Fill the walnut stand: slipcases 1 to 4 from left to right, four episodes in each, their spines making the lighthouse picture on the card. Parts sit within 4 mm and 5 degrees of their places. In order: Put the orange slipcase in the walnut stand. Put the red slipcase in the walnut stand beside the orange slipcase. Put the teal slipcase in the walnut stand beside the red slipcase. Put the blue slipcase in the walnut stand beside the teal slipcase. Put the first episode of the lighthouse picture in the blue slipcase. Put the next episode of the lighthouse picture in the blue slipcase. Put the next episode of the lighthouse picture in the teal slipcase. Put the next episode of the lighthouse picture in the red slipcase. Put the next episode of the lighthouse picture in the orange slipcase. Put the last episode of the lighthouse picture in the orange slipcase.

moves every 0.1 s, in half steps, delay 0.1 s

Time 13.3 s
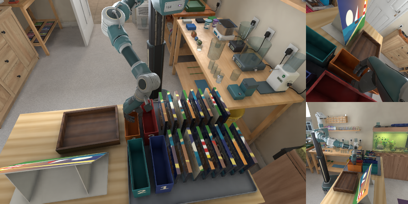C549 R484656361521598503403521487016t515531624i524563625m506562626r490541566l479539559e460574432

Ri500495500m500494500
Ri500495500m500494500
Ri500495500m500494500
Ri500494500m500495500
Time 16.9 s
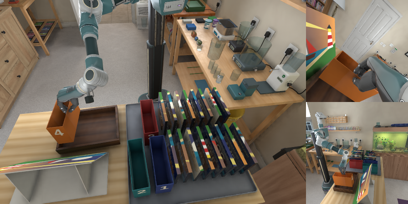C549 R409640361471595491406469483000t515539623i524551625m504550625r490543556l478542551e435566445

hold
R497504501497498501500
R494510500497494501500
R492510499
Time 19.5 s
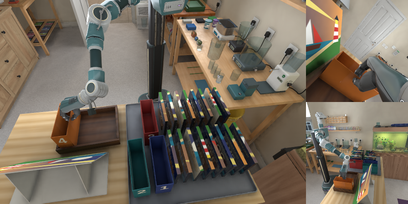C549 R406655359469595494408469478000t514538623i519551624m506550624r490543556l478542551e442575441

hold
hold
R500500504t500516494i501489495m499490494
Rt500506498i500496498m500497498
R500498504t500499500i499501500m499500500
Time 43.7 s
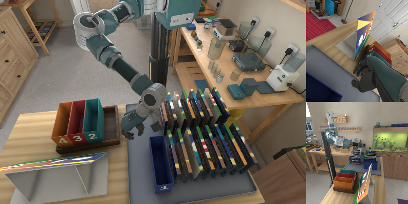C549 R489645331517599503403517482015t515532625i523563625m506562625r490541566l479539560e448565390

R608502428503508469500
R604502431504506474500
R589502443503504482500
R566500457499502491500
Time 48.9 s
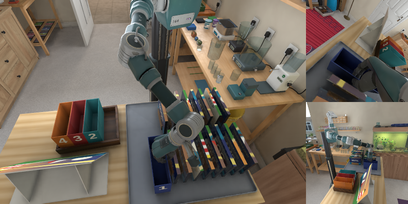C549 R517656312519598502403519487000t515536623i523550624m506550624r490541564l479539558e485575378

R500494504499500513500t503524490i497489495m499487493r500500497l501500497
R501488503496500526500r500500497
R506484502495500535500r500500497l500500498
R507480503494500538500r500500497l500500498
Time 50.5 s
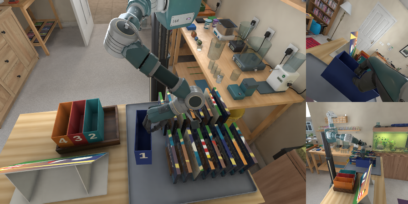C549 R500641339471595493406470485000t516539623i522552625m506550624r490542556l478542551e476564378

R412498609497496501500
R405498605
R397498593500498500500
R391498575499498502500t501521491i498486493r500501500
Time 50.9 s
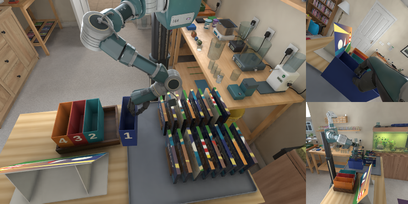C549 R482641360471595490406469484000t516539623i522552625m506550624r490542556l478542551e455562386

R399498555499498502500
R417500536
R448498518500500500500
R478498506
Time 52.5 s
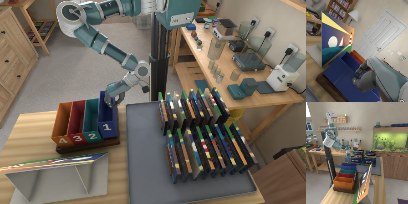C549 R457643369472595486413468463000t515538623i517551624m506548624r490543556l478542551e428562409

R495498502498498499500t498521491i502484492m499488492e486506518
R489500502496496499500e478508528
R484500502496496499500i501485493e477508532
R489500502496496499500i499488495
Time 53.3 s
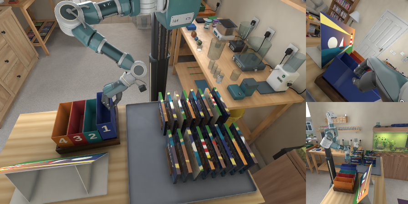C549 R454643368474595483413469461000t516538623i523552625m505548624r490543556l478542551e424564414

R497518512
R499512513e495506507
R501512509e499510504
R501518503502500501500
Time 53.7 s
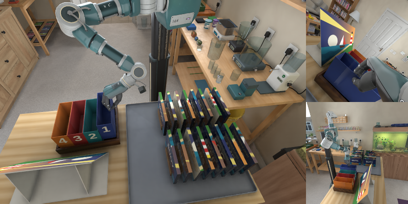C549 R454647370474595482413469461000t516538623i523552625m505548624r490543556l478542551e424565413

R502528494506500500500
R504532489508498501500
R506528491508498501500
R503524497t503524489m499490494
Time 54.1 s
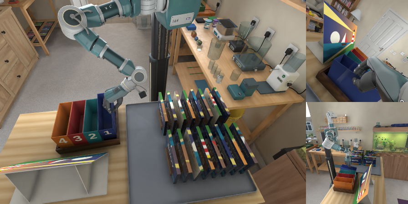C549 R454651369473595487414469459000t515538623i523552625m505548623r490543556l478542551e426567410

R501526496502500501500
R501526496
hold
hold
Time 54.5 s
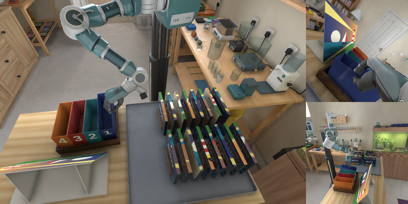C549 R454652369472595487414469460000t516541621i524554626m509551624r490543556l478542551e428567409

hold
R500504496
R500488496
R500466494
R503446499
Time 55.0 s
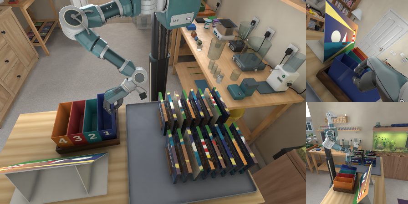C549 R454651368473595488414470459000t517541621i524554626m509551625r490543556l478542551e427567410

R505440504
R503452508
R503472503
hold
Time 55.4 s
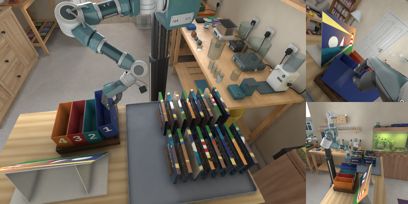C549 R454641368473595488414470459000t517541621i524554626m509551625r490543556l478542551e424565414

R502498501
hold
hold
R506502507495502502500
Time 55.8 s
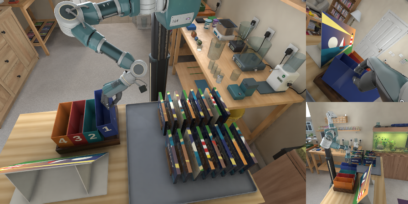C549 R454641368472595488414470459000t517541621i524554626m509551625r490543556l478542551e424565414

R511506511488504504500
R513508511483504506500
R512508509482504508500
R512508509483504506500
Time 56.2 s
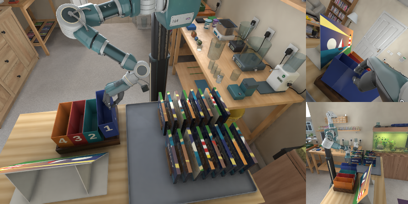C549 R456642369469593481414464464000t517541621i524554626m509551625r490543556l478542551e426566412

R512508509484504507500
R509504510
hold
hold
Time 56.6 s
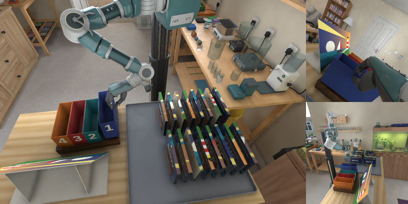C549 R457644370466590474415458469000t517541621i524554626m509551625r490543556l478542551e429568407

hold
R495500502496504500500
R489500500494508500500
R487502501494508500500
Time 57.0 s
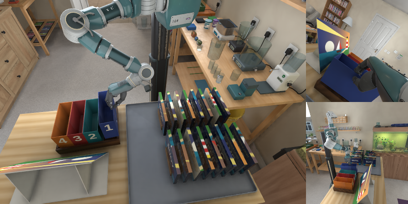C549 R457644370465590473414458471000t517541621i524554626m509551625r490543556l478542551e429568407

R489500502496506500500
R490500503497504501500
R495500502
R498508506
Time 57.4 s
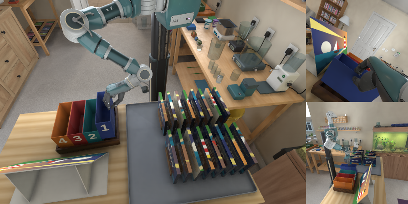C549 R454644369464589472413457475000t517541621i524554626m509551625r490543556l478542551e429568408

R499516508e504502495
R500516511e504502495
R500512511t500520491i497487494m496486491e504500495
R501514509
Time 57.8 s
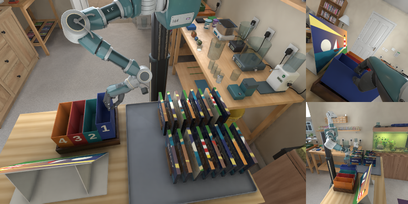C549 R454647370464589472413457476000t517541621i524554626m509551625r490543556l478542551e430568407

R501518503503500499500
R504526495506500500500
R504530489508500501500
R506528491507500503500
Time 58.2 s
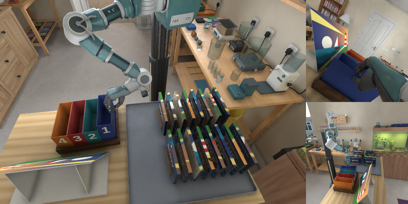C549 R454652370464590475413458475000t516541621i525554625m507551625r490543556l478542551e431569405

R505520498506500502500
R504510501
R501504503
hold
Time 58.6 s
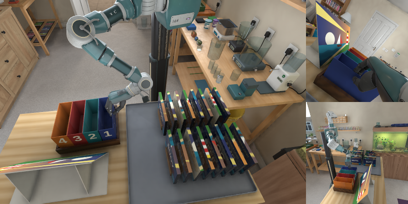C549 R455656369463590478413458473000t516541621i525554625m507551625r490543556l478542551e434571402

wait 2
R501500503t500511496i498494498m499492496
R501502503t501500500i500499500m500499500
R501500503t500499500i500501500m500501500
R501498503t500498500i500501499m500501499
R502488501t499498500i500502499m500502499
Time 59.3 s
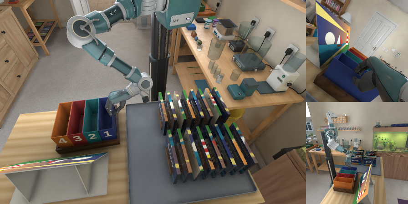C549 R455656369463590478413458473000t517540622i525555626m507553626r490543556l478542551e434571402

R502478501t500497500i500502500m500502500
R501464503t499489501i500511500m499513500r500498503l500499503
R504456501t499484502i500514500m499516500r500497504
R514452482t499488502i499511500r500498507l501498506
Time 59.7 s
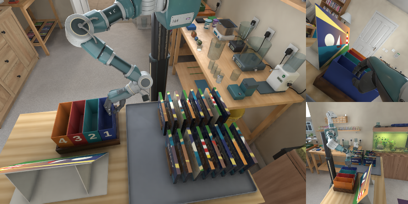C549 R455652369464590478413458473008t516535622i525559625m507557625r490543556l478542551e433570403

R525452454t499495501l501499503
R541466417500502496500i499501500r500499503l501498503
R556482391498502493500r500500502l501499503
R563492377499502491500r500500502e569494439
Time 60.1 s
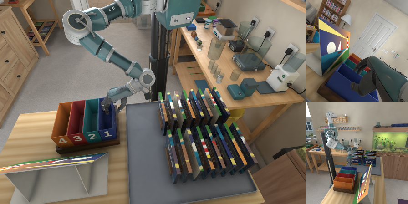C549 R459644360464591478413459473031t515524624i524570625m506570625r490540563l479540556e434567402

R562496374498504489500r500500502l500500502
R562496374499504487500r500500502
R561498376499504487500r500500501
R563498377498502489500
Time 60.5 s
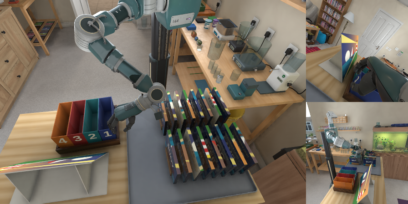C549 R471643334471593479409466476031t515524624i524570625m506570625r490540566l479539559e448567390

R568498381496502488500
R585498394496502488500
R601498413496504488500
R620498446496504488500
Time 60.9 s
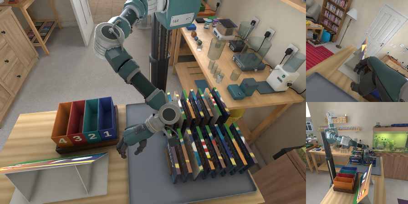C549 R485643310478595479406474478031t515524624i524570625m506570625r490540566l479539559e468570381

R631498478496502488500
R637500513497502486500
R634500535497504486500
R631500549498504489500
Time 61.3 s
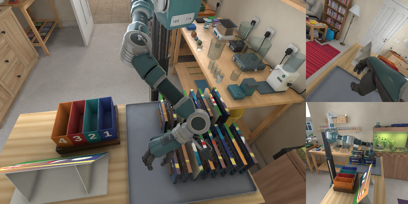C549 R511643302486597478404482481031t515524624i524570625m506570625r490540566l479539559e489573377

R631498554498502489500
R633500554498502489500
R633500556497504486500
R631500556499504487500
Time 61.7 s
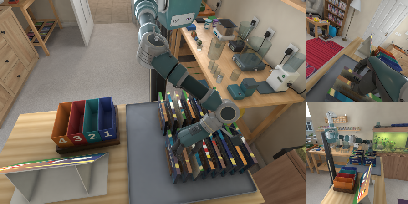C549 R538642312494597476402490483031t515524624i524570625m506570625r490540566l479539559e504575378

R629498555498504489500
R629500555497502490500
R623502553497502492500
R599508543
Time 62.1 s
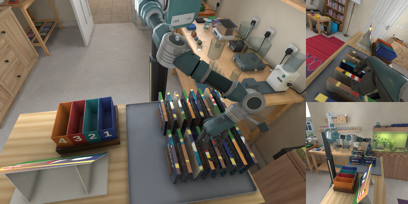C549 R564643322501597475401498486031t515524624i524570625m506570625r490540566l479539559e522577382

R567512531
R533510515501500498500
R510504506
hold
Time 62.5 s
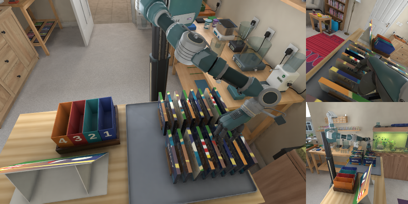C549 R580645328503597475401500487031t515524624i524570625m506570625r490540566l479539559e538579390

hold
hold
hold
hold
R499496504
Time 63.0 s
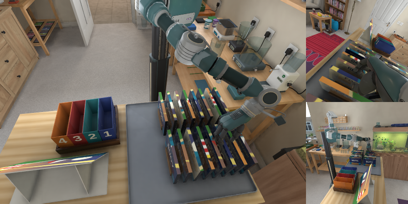C549 R580645328504597475401500487031t515524624i524570625m506570625r490540566l479539559e538579390

hold
hold
hold
R499524508t500504500i500495500m500494500
R498546510t500510500i500489500m500489500
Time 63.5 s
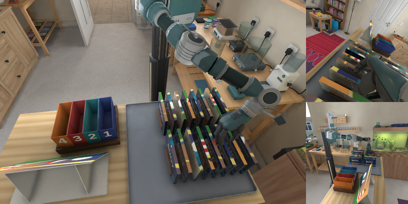C549 R580645328504597475401500487031t515524624i524570625m506570625r490540566l479539559e538579390

R498542510t500510501i500488500m500488500
Rt500509501i499494500m500495500
Rt500503500i499496500m500496500
Rt501504498i499497499m500497499
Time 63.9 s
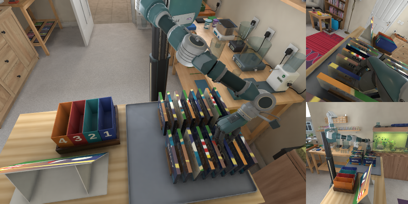C549 R580652329504597475401500487012t515533625i524560626m507560626r490540566l479539559e540583392

R498496506t502513495i499492497m499492496r500500498l500501498
R499486504t502518493i499491496m499491495r500500497l501500497
R499454504t502517494i499492497m499493496r500500497l501501497
R499418504t502517494i498491497m500492497r500500497l501501497
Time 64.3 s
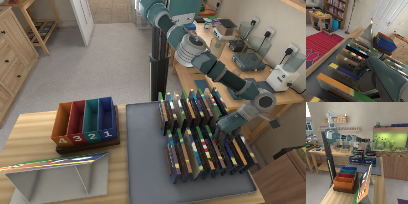C549 R580650329504597475401500487009t515534624i524558625m506558625r490540564l479539557e539582392

R494386504t502518494m500491497r500500497
R486370508500502500500r500500497l500500498
R464368514r500500497l500500498
R440380522t501516494m499492496l500500498
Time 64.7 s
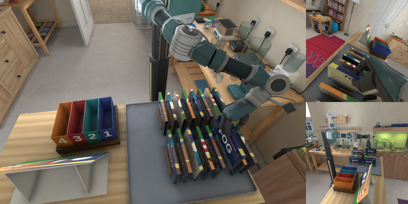C549 R578628329504597474401500487009t515534624i523558625m507558625r490540560l479540554e531571385

R407410530500500500500t501515495i499492497r500501497l500501498
R383442536t501514495m499493496l500501498
R368474541499498502500i499493498m499494497
R365492544r500501499l500501499e385368504
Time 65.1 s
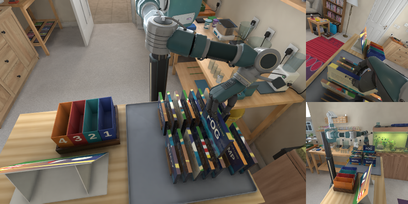C549 R558611335504596474401500487009t515533624i524557625m506558625r490541557l478541552e508560377

R364500546m500493497e398344520
R356498549502502501500e383378529
R348508552502502501500r499502499
R362496545500498500500
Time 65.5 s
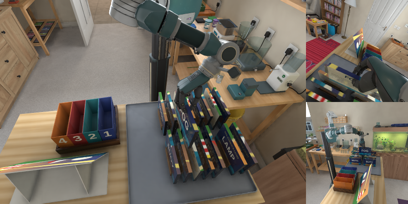C549 R532611344504596473401500485009t515534624i524558626m507558625r490542556l478542551e485539379

R363500543
R367498544500498500500
R368498545
R368498545497498501500
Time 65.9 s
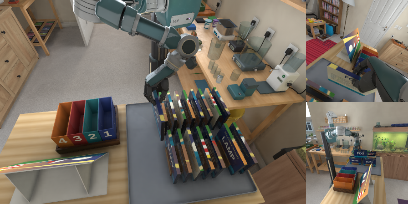C549 R504611352505596472401500483009t515534624i524558626m507558625r489543556l478542551e457539388

R368498545
R368498545499498502500e365580619
R369500543500498500500t501513496m499493497e375602638
R369502543498498499500e394608656
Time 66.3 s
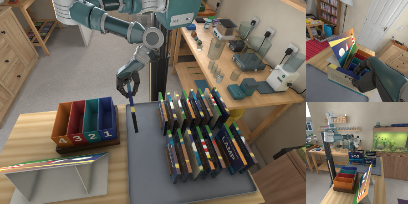C549 R477611361506596471402500481009t515534624i524558626m507558625r489543556l478542551e429550407

R369502543497498501500e421592664
R376504544
R403514535
R440520522497500501500e485514582
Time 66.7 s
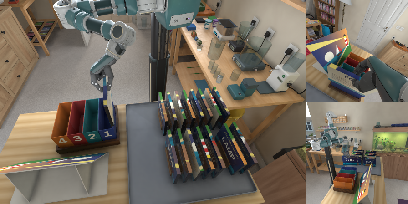C549 R451612369506595470402500480009t515534624i524558626m506558625r489543556l478542551e413568439

R473518509
hold
hold
hold
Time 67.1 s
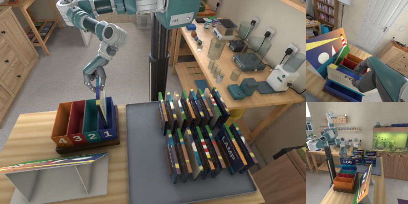C549 R446615371506595470402499480009t515534624i524558626m506558625r489543556l478542551e411570450

hold
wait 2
R504500500
hold
hold
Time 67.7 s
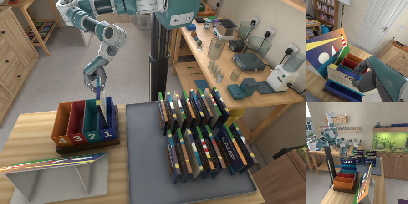C549 R446616370506595470402499480009t515534624i524558626m506558625r489543556l478542551e411570449

hold
R509504506497502501500
R514510508495502502500
R517510507495502502500
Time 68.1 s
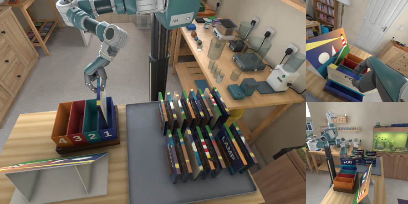C549 R447616371505595469402499481009t515534624i524558626m506558625r489543556l478542551e411570449

R513506505496502500500
R509508506
R504512506
R503518508
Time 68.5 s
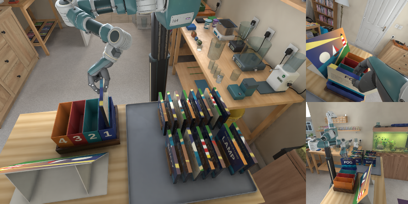C549 R449618371504594466402498482009t515534624i524558626m506558625r489543556l478542551e411569447

R503524508
R506540502504500500500
R509556493509500499500
R513574490508500501500e511474444
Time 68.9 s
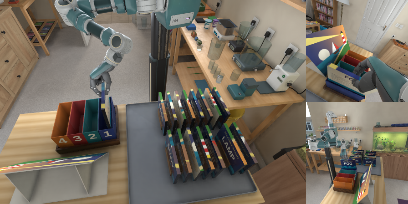C549 R449625372505595468402499482009t515534624i524558626m506558625r489543556l478542551e411568446

R514582492506500502500e516476437
R509588499e516482444
R504582501e515492452
R500560504e511496466
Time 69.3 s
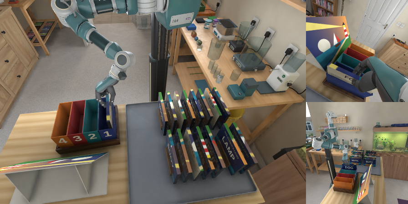C549 R451642370503596472402498482009t515534624i524558626m506558625r489543556l478542551e414564434

R500534504
R502512505
hold
hold
